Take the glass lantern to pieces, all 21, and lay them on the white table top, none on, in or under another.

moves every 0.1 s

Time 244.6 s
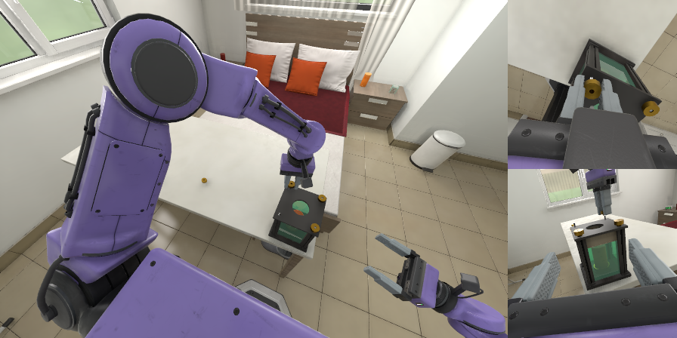C550 R580624283422496563563500578094e615592172 L531623336500600500599500487023e472519303

hold
L500498500
hold
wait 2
L500493500
L497487501
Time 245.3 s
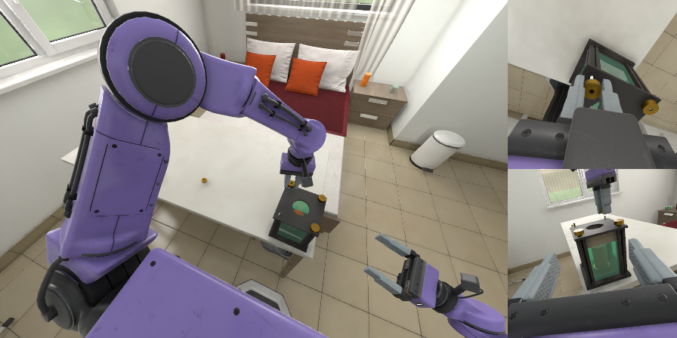C550 R580624283422496563563500578094e615592172 L531623336500600500599500487023e472518303

L484484506500503500500
L468487511500507500500
L454493518500511500500
L447498522500512500500
L444502523500512501500e457499512
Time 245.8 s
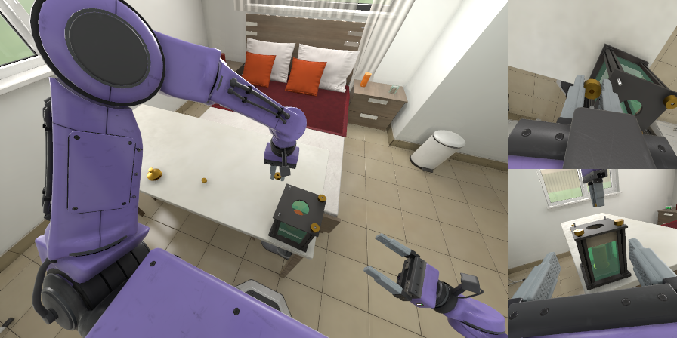C550 R580624283422496563563500578094e615592172 L517618342501600500597499476023e459514304

L444505522500511501500
L445511521500509501500
L447518521500506501500
L449524521
L451528520
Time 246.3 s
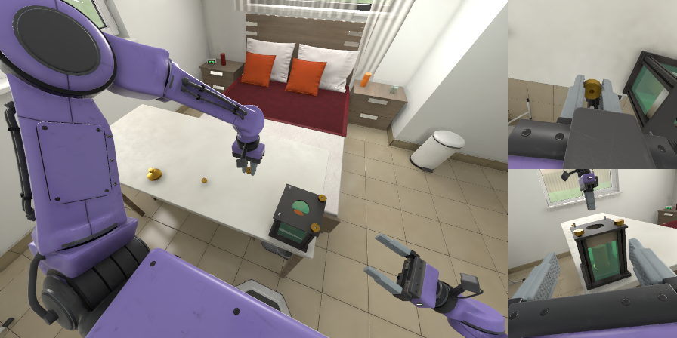C550 R580624283422497563563500578094e615592172 L493623351500600500593500464023e443517309

L452531520e476515514
L453532519e476518515
L453532519
L453531519
L453531518
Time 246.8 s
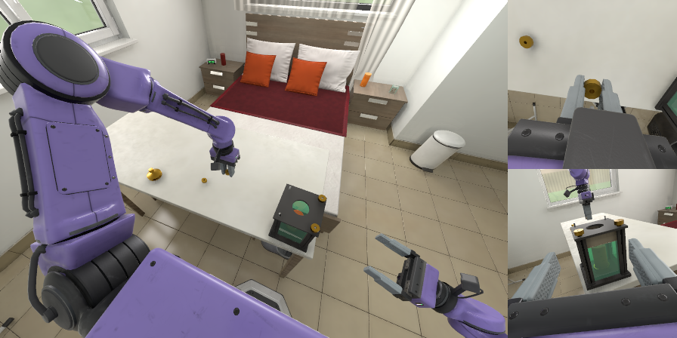C550 R580624283422497563563500578094e615592172 L472638360500600500593500464023e432524315

L454532516
L459536514
L466542512e487529516
L477548508
L487549505
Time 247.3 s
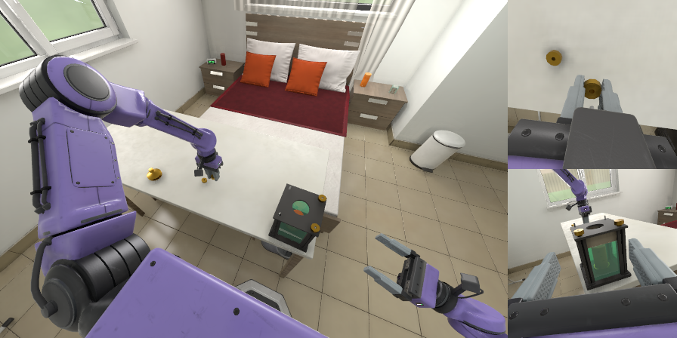C550 R580624283422497563563500578094e615592172 L454655366500600499593500464023e425536321

L495540503
L500528502
L501514501
L501505500
hold
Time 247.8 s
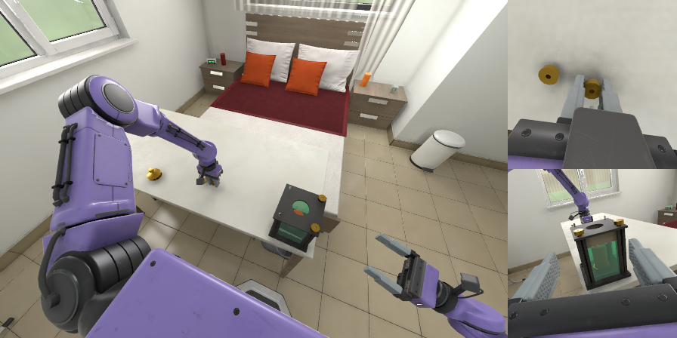C550 R580624283422497563563500578094e615592172 L453667367499600500593501464023e427543326

hold
hold
L501500501
L500501501
L500502501
L500503501
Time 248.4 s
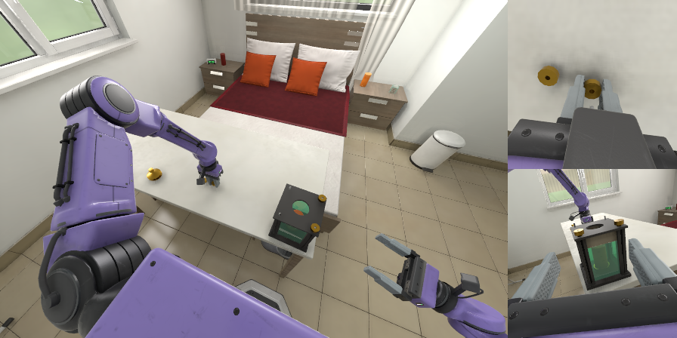C550 R580624283422497563563500578094e615592172 L453668367500600500593500464023e428544326

L500503501
hold
L500502501
L500503501
L500503500
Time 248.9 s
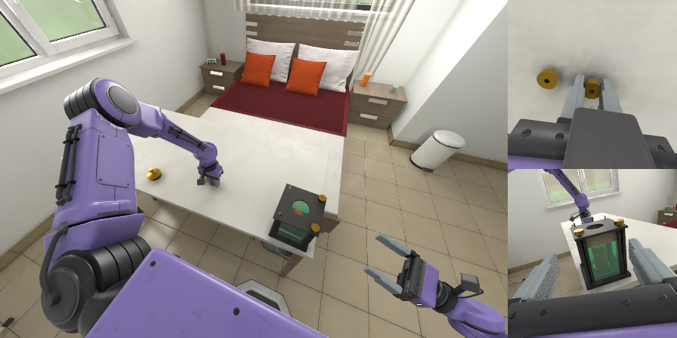C550 R580624283422497563563500578094e615592172 L453669368499600500593500464023e428545327

L500503500
L500503500
L500503500
L500502500
L500502500
L500500500
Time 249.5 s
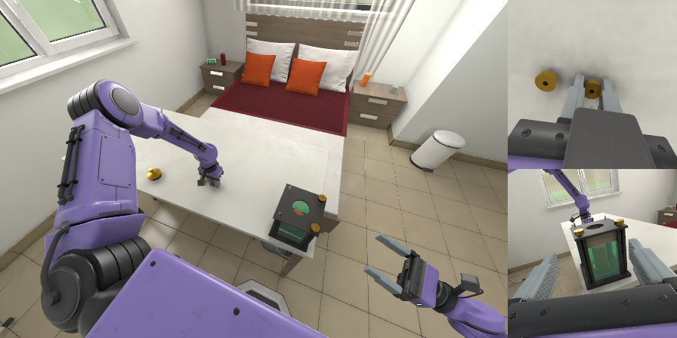C550 R580624283422496563563500578094e615592172 L453670368500600500593500464023e428546328

hold
hold
hold
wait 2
L500500500500500499517
hold
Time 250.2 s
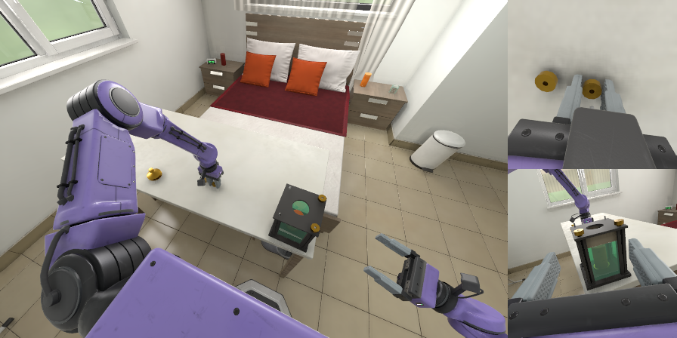C550 R580624283422496563563500578094e615592172 L453670368500600500593500464040e428546328

hold
hold
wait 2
L500493500
L500484500
L503469500500501500500
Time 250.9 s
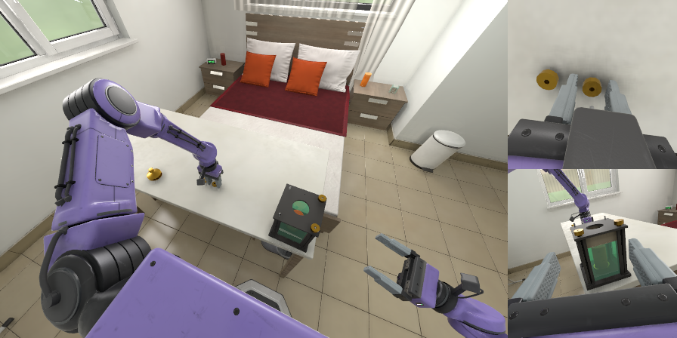C550 R580624283422497563563500578094e615592172 L453668368500600500593500464040e427544326

L506458499499503500500
L514456493499510501500
L521461487500516501500
L526469481500521501500e500480487
L527475479500522500500
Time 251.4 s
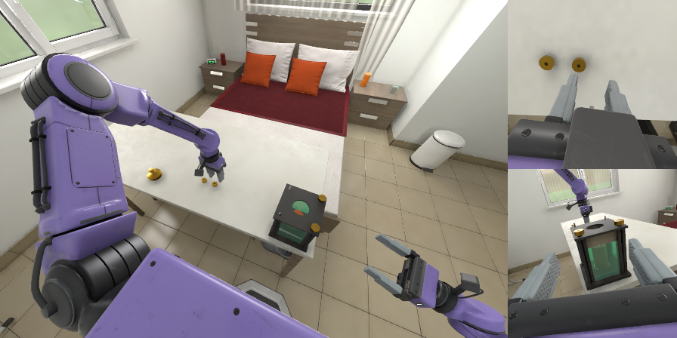C550 R580624283422496563563500578094e615592172 L460651364500600500586500449040e426533320

L527478478499522500500
L527479479499522500500
L528479480499522500500
L528480482500522500500
L527481482500523500500
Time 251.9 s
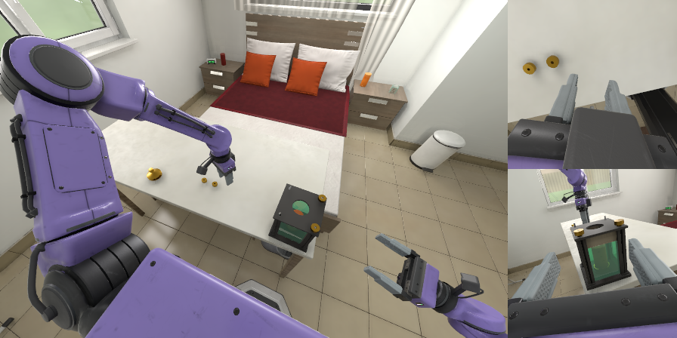C550 R580624283422496563563500578094e615592172 L472641355500600500563500422040e427527316

L526481481500523500500
L527480481499522500500e500495496
L528480480499522500500
L528479481499522500500
L528479480500522500500
